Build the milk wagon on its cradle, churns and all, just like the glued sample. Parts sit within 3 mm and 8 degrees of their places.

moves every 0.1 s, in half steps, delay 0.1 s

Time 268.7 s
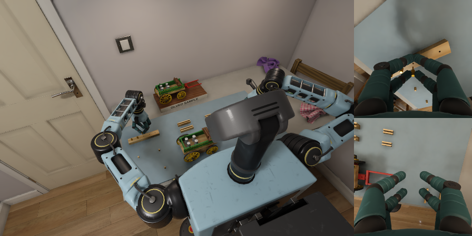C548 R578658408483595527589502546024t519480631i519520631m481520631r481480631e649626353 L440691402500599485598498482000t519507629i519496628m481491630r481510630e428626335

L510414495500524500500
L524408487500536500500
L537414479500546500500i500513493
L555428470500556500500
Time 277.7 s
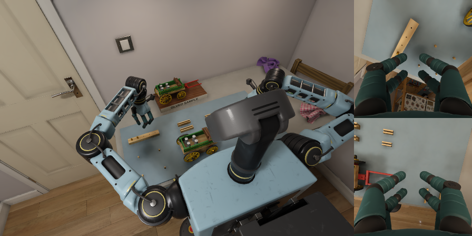C548 R578658408483595528589502546024t519480631i519520631m481520631r481480631e649626353 L441669394495599485585496447021t519519631i519482631m481482631r481518631e423619330

L438576519503444503500
L459588513503456503500
L475592510501470503500
L487586506501482503500
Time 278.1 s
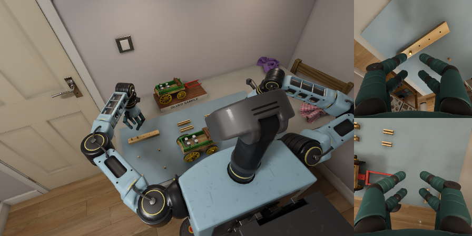C548 R578658408483595527589502546024t519480631i519520631m481520631r481480631e649626353 L433680398499599484597497475021t519519631i519482631m481482631r481518631e424623331

L495570502
L500552500
L500530500
L501514498502500501500
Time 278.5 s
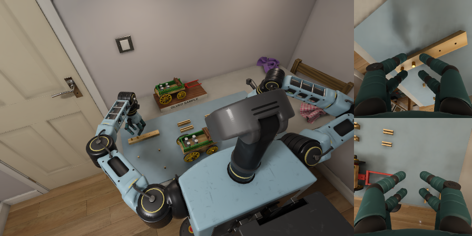C548 R578658408483595527589502546024t519480631i519520631m481520631r481480631e649626353 L432693399500599484598498483021t519519631i519482631m481482631r481518631e425629332

hold
hold
hold
L501508498
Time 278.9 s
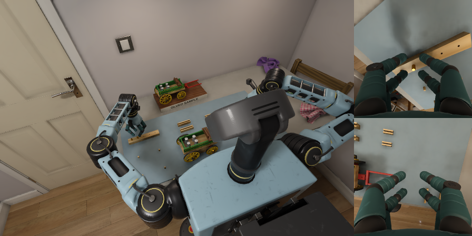C548 R578658408483595527589502546024t519480631i519520631m481520631r481480631e649626353 L432695399499599485598498483021t519519631i519482631m481482631r481518631e425629332

L501516496
L501520496
L501518496e503500503
hold
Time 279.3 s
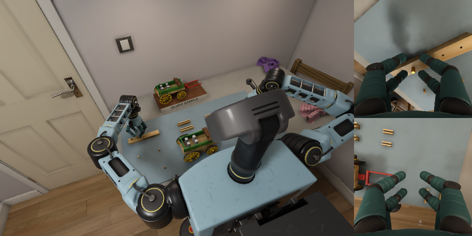C548 R578658408483595527589502546024t519480631i519520631m481520631r481480631e649626353 L432698399499599485598498483021t519519631i519482631m481482631r481518631e425630332

hold
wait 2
L500500500t500495500i500505500m500504500r500496500
L500502500
Lt500495500i500505500m500504500r500496500
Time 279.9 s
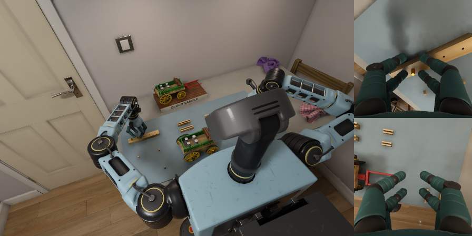C548 R578658408483595527589502546024t519480631i519520631m481520631r481480631e649626353 L432698399499599485598498483016t519516631i519484631m481483631r481517631e425630333

Lt500495500i500505500m500504500r500496500
Lm500504500r500496500
Lt500497499i500506498m500505499r500495499
Lt500489495i500518492m500517493r500483493
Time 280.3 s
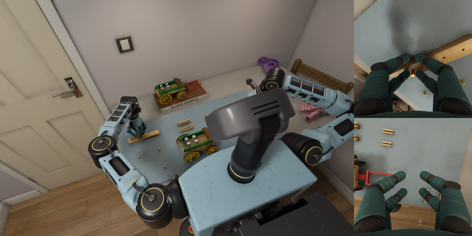C548 R578658408483595527589502546024t519480631i519520631m481520631r481480631e649626353 L432699399499599485598498483005t519510631i519489631m481488631r481512631e425630333

Lt500497499i500505498m500505498r500495498
Lt500493497i500511495m500514494r500486494
Lt500503502i500495502m500500501r500500501
hold
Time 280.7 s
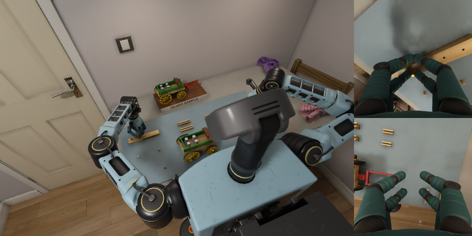C548 R578658408483595527589502546024t519480631i519520631m481520631r481480631e649626353 L432699399499599485598498483000t519507629i519495629m481490630r481510630e425630333

hold
L499490496r500498500
L499480496m500502500
L501468496
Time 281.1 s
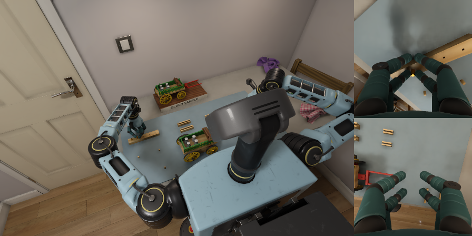C548 R578658408483595527589502546024t519480631i519520631m481520631r481480631e649626353 L432698399499599485598498483003t519510631i519490631m481488632r481511632e425630332

L501464498m500503499
L501472498r500497499
hold
hold
